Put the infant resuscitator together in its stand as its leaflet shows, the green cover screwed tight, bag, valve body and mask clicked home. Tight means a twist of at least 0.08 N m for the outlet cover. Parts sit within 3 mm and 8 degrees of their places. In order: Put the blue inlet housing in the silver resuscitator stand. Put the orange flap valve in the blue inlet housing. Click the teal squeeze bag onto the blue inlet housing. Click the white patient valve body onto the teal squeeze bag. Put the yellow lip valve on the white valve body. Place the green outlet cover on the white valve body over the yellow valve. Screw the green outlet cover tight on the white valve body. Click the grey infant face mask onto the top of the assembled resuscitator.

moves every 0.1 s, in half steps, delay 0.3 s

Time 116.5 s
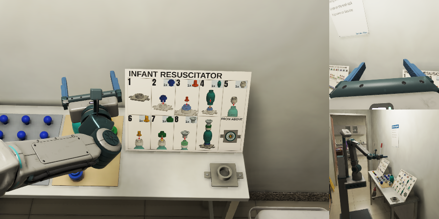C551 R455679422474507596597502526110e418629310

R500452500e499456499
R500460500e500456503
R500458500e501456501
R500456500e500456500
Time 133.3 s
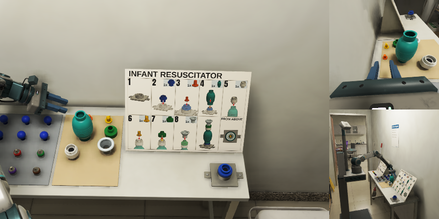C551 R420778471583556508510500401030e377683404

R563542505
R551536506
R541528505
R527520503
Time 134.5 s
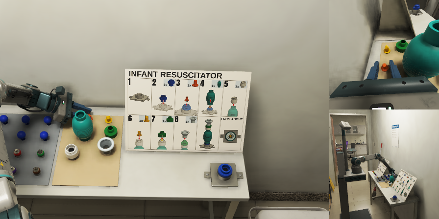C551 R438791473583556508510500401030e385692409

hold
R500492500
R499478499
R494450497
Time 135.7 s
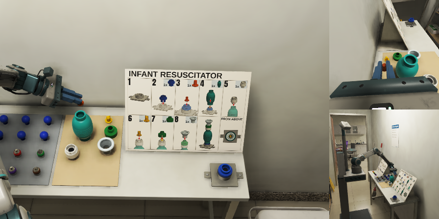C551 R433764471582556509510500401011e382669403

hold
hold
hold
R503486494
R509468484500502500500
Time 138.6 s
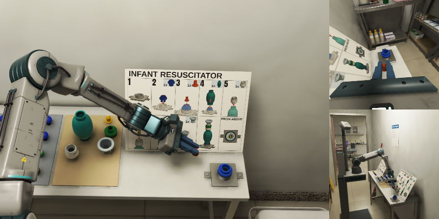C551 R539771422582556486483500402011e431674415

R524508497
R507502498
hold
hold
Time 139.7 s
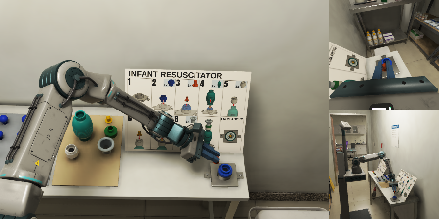C551 R551775420581556484481500402011e442679414

R515480498
hold
hold
hold
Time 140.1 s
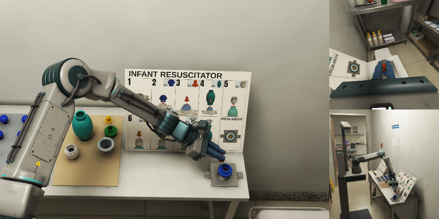C551 R556769419581556484481500402011e446674412

hold
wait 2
R507518495
R514536491
R518548489e505556513
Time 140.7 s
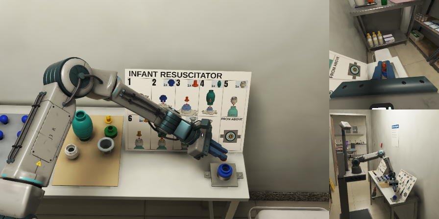C551 R556769419581556484481500402011e446674412

R515544489e502550510
R508528494
hold
hold
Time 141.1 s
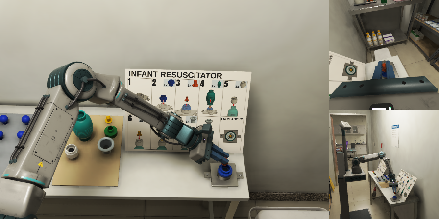C551 R558776417581556484481500402011e447683414

hold
hold
hold
R500500500
hold
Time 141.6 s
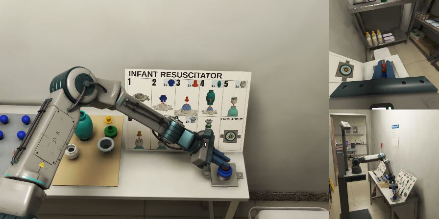C551 R559778417581556484481500402011e447685414

hold
R503502500
R504502501
R504508501
R501512501
R500516500
R500514500
R500514500
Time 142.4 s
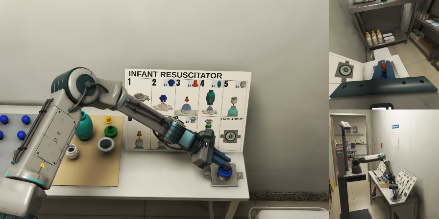C551 R560780417581556484481500402011e448686414

R500516500500500500500
R500510500
hold
hold
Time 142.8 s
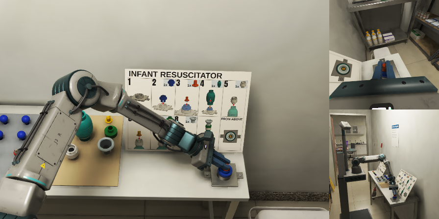C551 R560783417581556484481500402011e448689415

R500502500500500500540
R500502500500500500540
R500502500500500500540
R501500501500500500521
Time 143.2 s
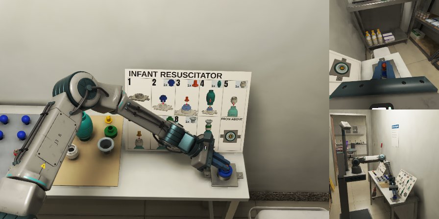C551 R560783417581556484481500402010e448689415

hold
hold
R497498500
R486490501
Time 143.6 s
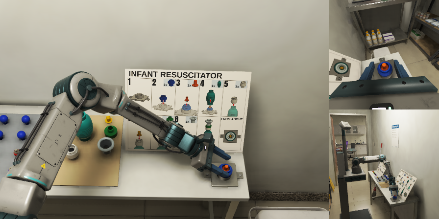C551 R560784417581556484481500402062e448690415

R469482504
R439476507501494501500
R414474508500490503500
R394476507500486503500
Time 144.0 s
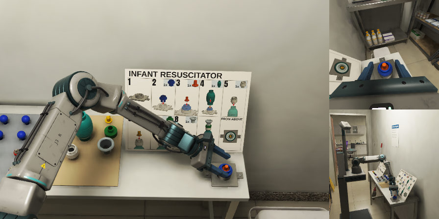C551 R558782417581556484481500402062e446688415

R388480507500484503500
R384486506499482504500
R386484507497482503500
R387482511497482503500e371508472
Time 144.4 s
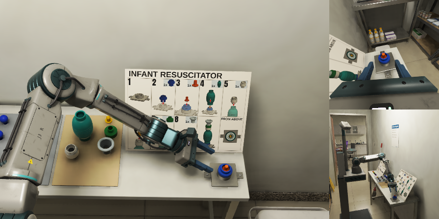C551 R541777418582557491488500401062e420688417

R389480518500482503500e388486466
R391480528500482503500e405468462
R396478535499484504500e420456460
R396476540499484504500e431446457
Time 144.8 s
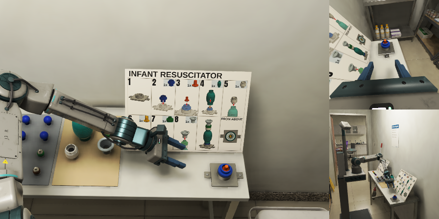C551 R517773421581559501502499400062e392691412

R396474540500482503500e441436455
R394474542500482503500
R394476542499482504500
R394476542499482504500e468428452
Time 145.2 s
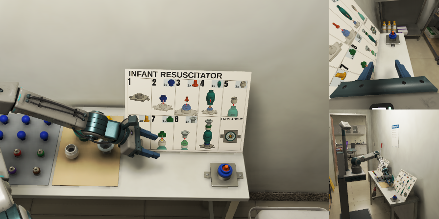C551 R496768428579561511514499401062e377681403

R396476540499482504500
R396474543500482503500
R396474543500482503500
R394478542500482503500
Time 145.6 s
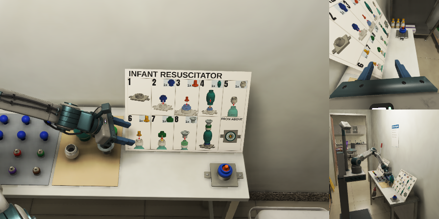C551 R474763436575562520527499404062e370666393

R394484539499482504500
R394494536499482504500
R400502533499482501500
R422508524499488501500
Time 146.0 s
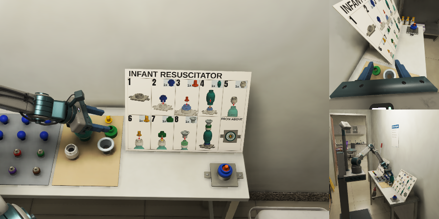C551 R453758445571564530539500408062e368654385

R448508515500492503500
R478504507501496501500
hold
hold
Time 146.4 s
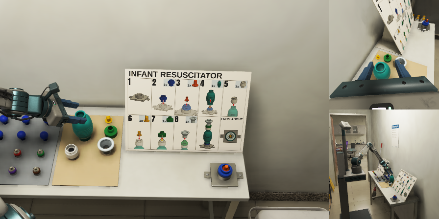C551 R434759451566566536548500412062e367651381

R501500501
hold
hold
hold
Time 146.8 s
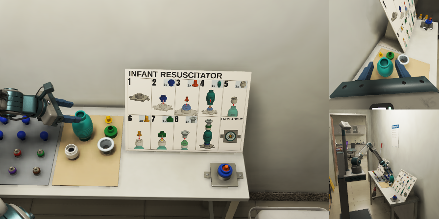C551 R432759451566565538550500413062e366652381

hold
R509512505
R515526511
R520534513
R519530512
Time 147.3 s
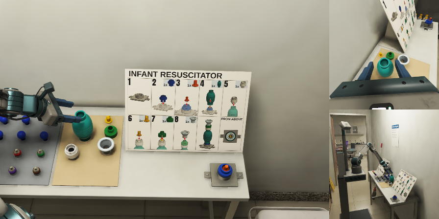C551 R433760452566565538550500413062e366652381

R512518508
hold
hold
hold
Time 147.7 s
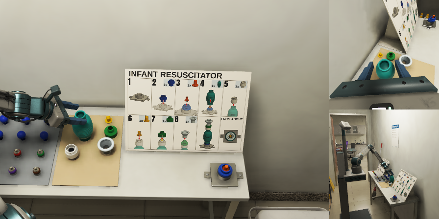C551 R436766454566565538549500413062e365659385

hold
R500500500500500500460
R500500500500500500460
R500500500500500500460
R500500500500500500490
R501498499500500500490
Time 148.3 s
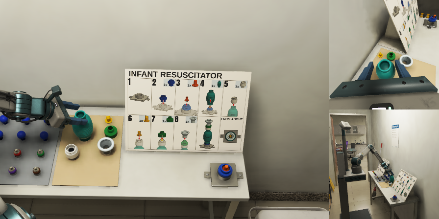C551 R436766454566565538550500413038e365659385

R503484497500500500490
R507466493
R522442479500504500500
R539426463500508500500
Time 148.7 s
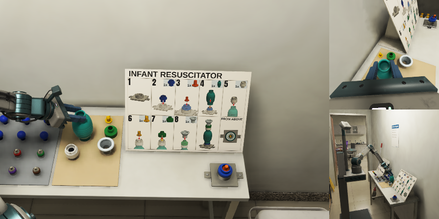C551 R437765454566565538550500413034e365658385

R553420451499510501500
R556426451499512501500
R551446462500510500500
R537470477501508499500
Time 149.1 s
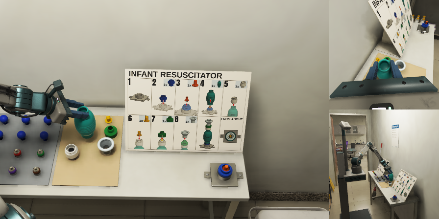C551 R443751448567566535546500411034e371645380

R521488489
hold
hold
hold
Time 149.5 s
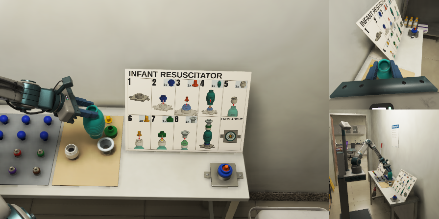C551 R451743442569565532541501409034e376638377

R514494494500502500500
R532488489500506500500
R564488480500510500500
R591492477500514500500
